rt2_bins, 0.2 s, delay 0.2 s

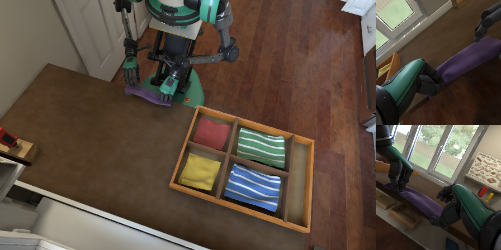R 414 -77 773, 54 38 -75, 76 16 63, 56, tips 15 12 125, 21 82 125, 4 82 125, -13 83 121, -28 85 109. L 439 79 748, 8 -16 -98, -98 17 -11, 0, tips 15 -35 125, 22 -49 125, 4 -51 124, -12 -49 121, -27 -49 110. Base. Camera 1098 355 1764, -47 -8 -88, -30 95 7

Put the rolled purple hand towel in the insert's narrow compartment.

0 126 128 123 128 108 128 107 128 128 128 128 128 128 128 128 128 128 128 128 128 128 128 128 128 128 128 128 128 255 128 128 128 128 128 128 128 128 128 128 128 128 128 128 128 128 128 128
